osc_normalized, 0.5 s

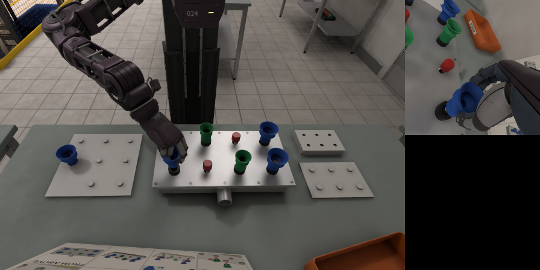R 567 -156 138, 8 0 -100, 70 72 6, 35, tips 13 16 104, 21 63 105, 5 64 106, -9 36 47, -18 35 43. Base. Camera 914 -160 583, -65 15 -74, 19 98 3

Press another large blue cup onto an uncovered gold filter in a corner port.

[-0.001, -0.006, -0.088, 0.000, 0.000, 0.000, 0.50, 0.000, 0.000, 0.000, 0.000, 0.000, 0.000, 0.000, 0.000, 0.000, 0.000, 0.000, 0.000, 0.000, 0.000, 0.000, 0.000, 0.000, 0.000]
